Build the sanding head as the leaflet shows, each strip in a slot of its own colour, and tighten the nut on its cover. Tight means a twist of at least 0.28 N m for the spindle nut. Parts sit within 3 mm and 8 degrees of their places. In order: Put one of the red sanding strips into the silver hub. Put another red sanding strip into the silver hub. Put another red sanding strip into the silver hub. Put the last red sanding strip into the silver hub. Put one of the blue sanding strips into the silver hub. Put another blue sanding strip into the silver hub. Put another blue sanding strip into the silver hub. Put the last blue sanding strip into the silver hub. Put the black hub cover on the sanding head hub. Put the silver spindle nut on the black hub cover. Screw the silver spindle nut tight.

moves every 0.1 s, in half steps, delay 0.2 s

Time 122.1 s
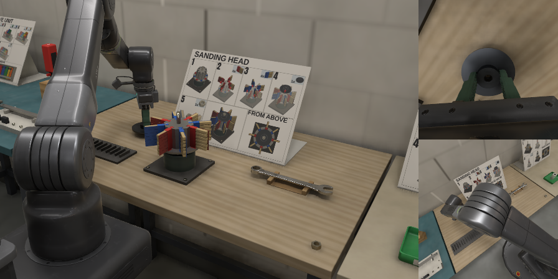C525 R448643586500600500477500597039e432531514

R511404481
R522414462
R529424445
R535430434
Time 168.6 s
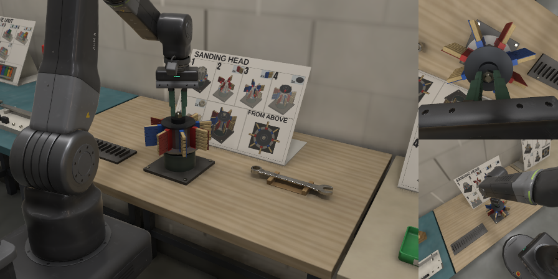C525 R481610526500600500400500509018e444492465

R498500499500600500500
R498500499500600500500
R498500499501600498500
R498500499501600498500
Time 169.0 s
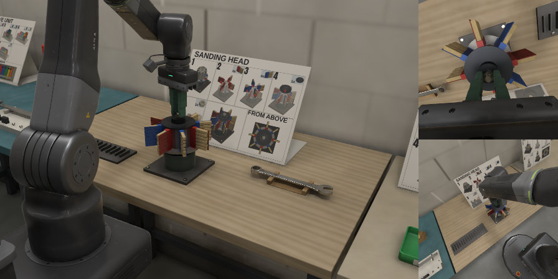C525 R481610525500600500434500576018e444492465

R498500499500600500500
R498498499500600500500
R498498499500600500500
R498498499502600501500
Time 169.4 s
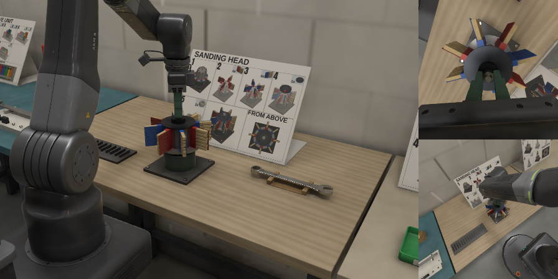C525 R481610525500600500505500600018e444492465

R498498499502600501500
R498498499500600500500
R498498499500598500500
R498498499500586500500
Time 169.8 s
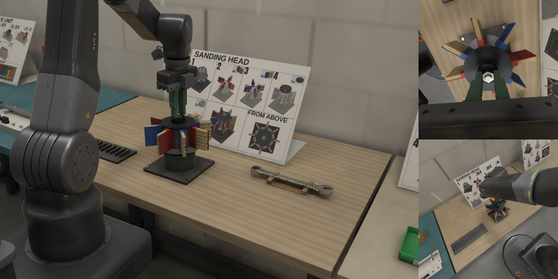C525 R481610525500600500573500568018e444492465

R498498499501566498500
R498498499500538500500
hold
hold
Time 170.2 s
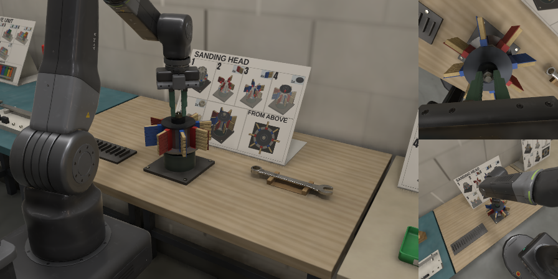C525 R481610525500600500600500508018e444492465

R498498499500500500515
R498498499500500500511
hold
hold
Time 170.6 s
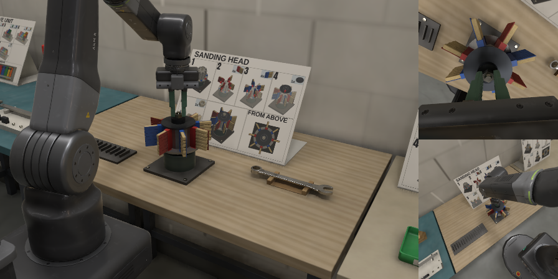C525 R481610525500600500600500505018e444492465

R500500497500492500500
R500500497500456500500
R500500497500420500500
R500498497500404500500
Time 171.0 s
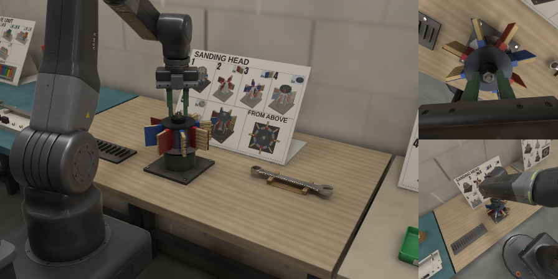C525 R480610526500600500599500512029e444492465

R501498498500400500500
R500498500500400500500
R498500499500400500500
R500500497500400500500
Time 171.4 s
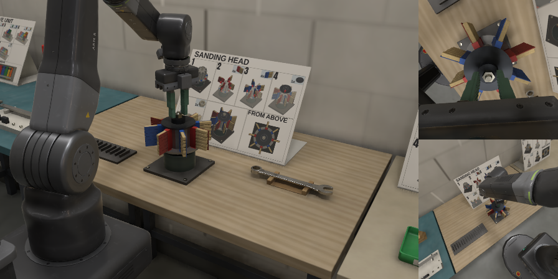C525 R481610525500600500573500569029e444492465

R500498497500400500500
R500498497500400500500
R500500497500400500500
R501500498500400500500
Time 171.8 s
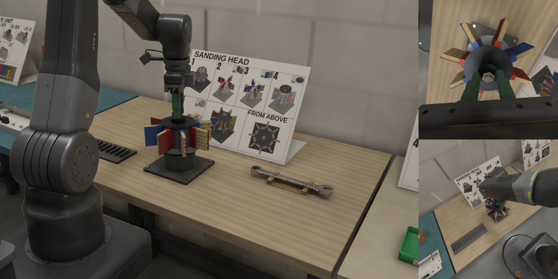C525 R481610525500600500505500600029e444492465

R500498500500400500500
R498498499500400500500
R498498499500400500500
R500498497500400500500
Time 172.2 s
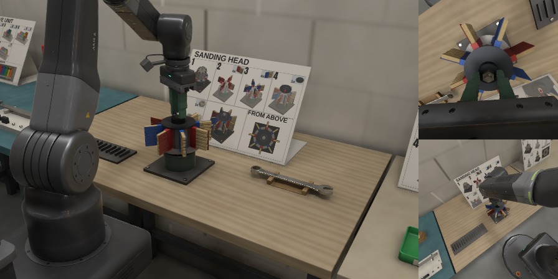C525 R481611526500600500434500575029e444492465

R500500497500400500500
R500500497500400500500
R498500499500400500500
R500498500500400500500
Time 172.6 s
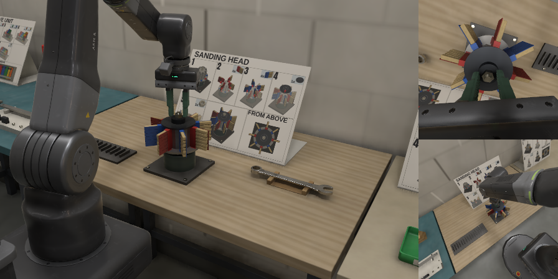C525 R481610525500600500400500508029e444492464

R501498498500400500500
R500498497501400498500
R500500497501400498500
R500500497500400500500
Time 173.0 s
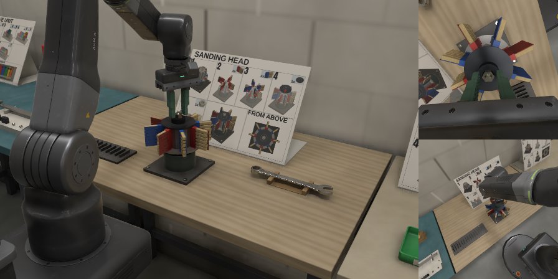C525 R481610526500600500423500436029e444492465

R498500499500400500500
R500498500500400500500
R501498498500404500500
R500498497500416500500
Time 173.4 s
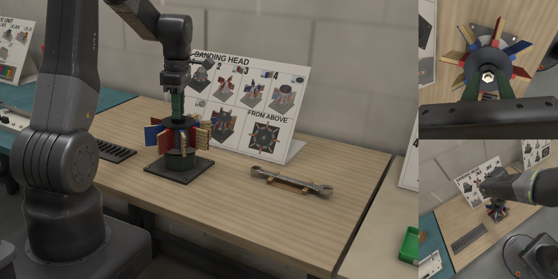C525 R481611526500600500489500401029e444492465

R498498499501434498500
R498498499501462498500
R500500497
hold
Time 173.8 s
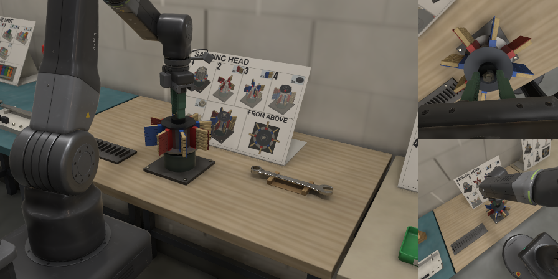C525 R481611526500600500550500413029e444492465

hold
R498498499500500500471
hold
hold
hold
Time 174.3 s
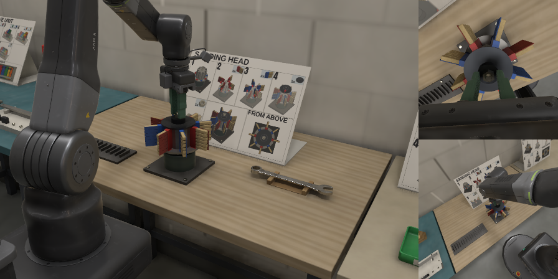C525 R480611526500600500555500416029e444492465

hold
hold
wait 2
R500500500500544500500
R500498500500586500500
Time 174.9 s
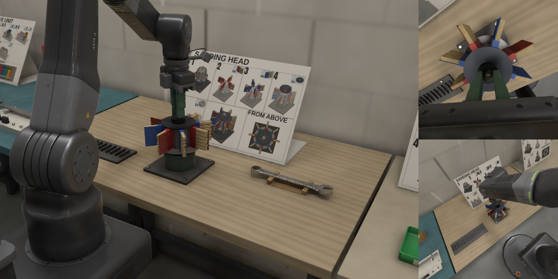C525 R481611525500600500555500416018e444492465

R500498500502598501500
R500498500502600501500
R500498500500600500500
R498498499500600500500
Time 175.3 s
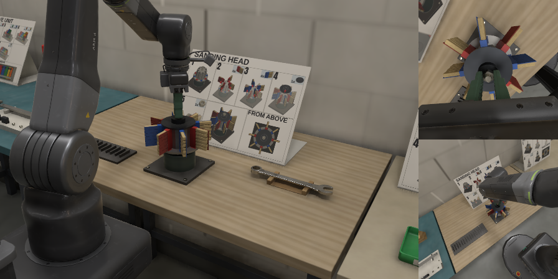C525 R481611526500600500507500400018e444492465

R498498499500600500500
R500498497500600500500
R500498497500600500500
R500498497500600500500
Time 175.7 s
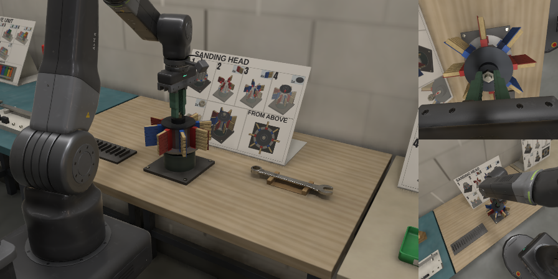C525 R481611526500600500436500423018e444492465

R498498499500600500500
R498498499500600500500
R498498499500600500500
R500498497500600500500
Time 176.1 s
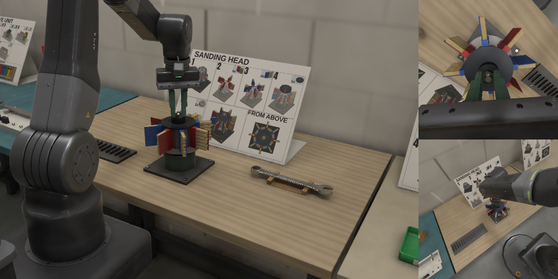C525 R481611526500600500401500490018e444492465

R500498497500600500500
R498498499500600500500
R498498499500600500500
R498498499501600498500
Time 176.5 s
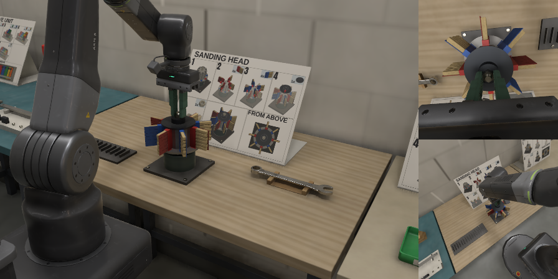C525 R481611526500600500421500562018e444492465

R498498499501600498500
R498498499500600500500
R498498499500600500500
R498498499500600500500
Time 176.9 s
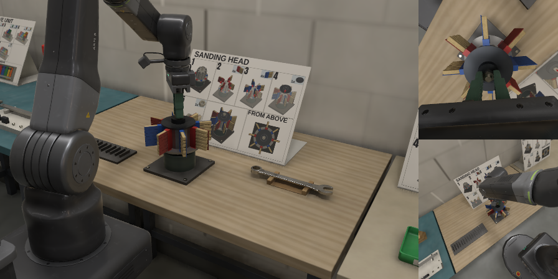C525 R481611525500600500486500599018e444492465

R498498499502602501500
R498498499500462500500
hold
hold
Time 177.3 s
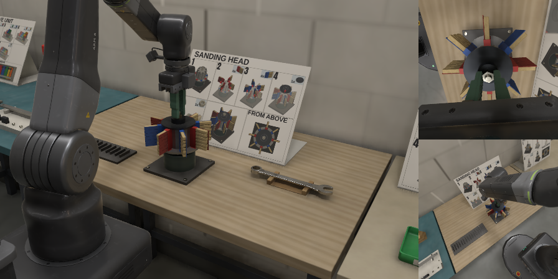C525 R481611526500600500557500582020e444492465

hold
hold
R501500498500502500500
R501500498500504500500
R501500498500506500500
